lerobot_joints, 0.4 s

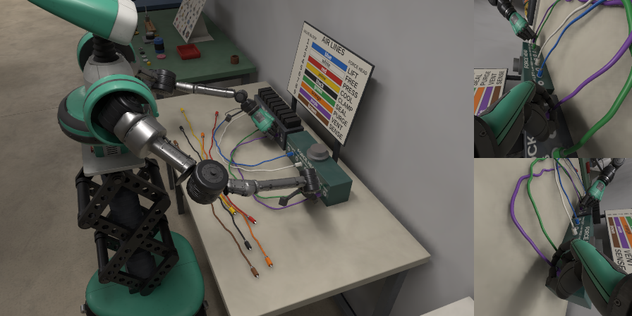R joints 51 47 -57 57 107 -52 -114, 600 -328 34, 50 -7 -86, 1 100 -7, 0, tips 18 37 106, 20 54 108, 7 45 63, -10 43 56, -22 42 51. L joints 46 23 -52 68 68 -40 -78, 623 67 39, 56 3 -83, -7 100 -1, 0, tips 16 -36 107, 19 -55 110, 7 -45 63, -10 -43 56, -22 -41 51. Torso joints 320. Base. Camera 6 -1169 982, 27 74 -61, 94 -35 0
{"right_j1.pos": 51.4, "right_j2.pos": 47.0, "right_j3.pos": -56.8, "right_j4.pos": 57.1, "right_j5.pos": 107.1, "right_j6.pos": -52.0, "right_j7.pos": -114.3, "right_grip.pos": 0, "right_thumb_x.pos": 17.8, "right_thumb_y.pos": 37.4, "right_thumb_z.pos": 106.0, "right_index_x.pos": 20.0, "right_index_y.pos": 54.5, "right_index_z.pos": 108.3, "right_middle_x.pos": 6.6, "right_middle_y.pos": 44.8, "right_middle_z.pos": 63.1, "right_ring_x.pos": -10.2, "right_ring_y.pos": 42.8, "right_ring_z.pos": 56.0, "right_little_x.pos": -22.0, "right_little_y.pos": 41.8, "right_little_z.pos": 50.9, "left_j1.pos": 46.2, "left_j2.pos": 23.4, "left_j3.pos": -51.6, "left_j4.pos": 67.6, "left_j5.pos": 67.8, "left_j6.pos": -40.3, "left_j7.pos": -77.5, "left_grip.pos": 0, "left_thumb_x.pos": 16.2, "left_thumb_y.pos": -35.6, "left_thumb_z.pos": 106.6, "left_index_x.pos": 18.5, "left_index_y.pos": -55.0, "left_index_z.pos": 109.5, "left_middle_x.pos": 6.6, "left_middle_y.pos": -44.7, "left_middle_z.pos": 62.7, "left_ring_x.pos": -10.4, "left_ring_y.pos": -42.7, "left_ring_z.pos": 56.1, "left_little_x.pos": -22.3, "left_little_y.pos": -41.4, "left_little_z.pos": 51.0, "t1.pos": 320.0, "forward.pos": 0.0, "left.pos": 0.0, "turn_left.pos": 0.0}

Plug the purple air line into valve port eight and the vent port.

{"right_j1.pos": 51.3, "right_j2.pos": 47.1, "right_j3.pos": -56.7, "right_j4.pos": 57.2, "right_j5.pos": 107.1, "right_j6.pos": -52.1, "right_j7.pos": -114.4, "right_grip.pos": 0, "right_thumb_x.pos": 18.1, "right_thumb_y.pos": 41.8, "right_thumb_z.pos": 104.5, "right_index_x.pos": 19.9, "right_index_y.pos": 50.5, "right_index_z.pos": 106.4, "right_middle_x.pos": 6.6, "right_middle_y.pos": 44.8, "right_middle_z.pos": 64.1, "right_ring_x.pos": -10.7, "right_ring_y.pos": 43.2, "right_ring_z.pos": 56.3, "right_little_x.pos": -21.0, "right_little_y.pos": 41.8, "right_little_z.pos": 51.9, "left_j1.pos": 46.2, "left_j2.pos": 23.6, "left_j3.pos": -51.6, "left_j4.pos": 67.9, "left_j5.pos": 67.7, "left_j6.pos": -40.3, "left_j7.pos": -77.3, "left_grip.pos": 0, "left_thumb_x.pos": 18.3, "left_thumb_y.pos": -40.6, "left_thumb_z.pos": 104.6, "left_index_x.pos": 20.0, "left_index_y.pos": -48.9, "left_index_z.pos": 105.5, "left_middle_x.pos": 6.6, "left_middle_y.pos": -44.7, "left_middle_z.pos": 63.7, "left_ring_x.pos": -10.8, "left_ring_y.pos": -43.0, "left_ring_z.pos": 56.6, "left_little_x.pos": -21.6, "left_little_y.pos": -41.4, "left_little_z.pos": 51.6, "t1.pos": 320.0, "forward.pos": -0.2, "left.pos": 0.0, "turn_left.pos": 0.0}
